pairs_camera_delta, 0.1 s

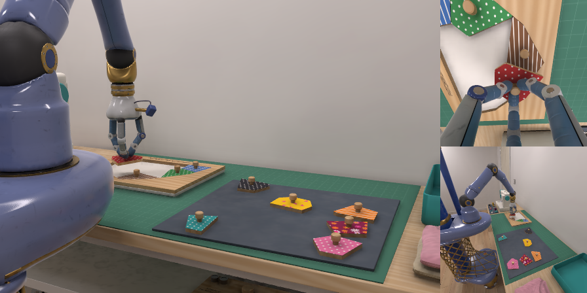R -247 14 1276, 1 98 21, -87 11 -48, 9, tips 0 -11 146, 13 7 146, -11 6 146. Base. Camera 346, -1 -98 -20

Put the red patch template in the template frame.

position x=-8 y=+8 z=+9 rotation rx=+0.0 ry=-3.9 rz=-0.8 grip=-9 thumb thumb_x=+0 thumb_y=+15 thumb_z=-9 index index_x=-21 index_y=-11 index_z=-14 middle middle_x=+20 middle_y=-10 middle_z=-13
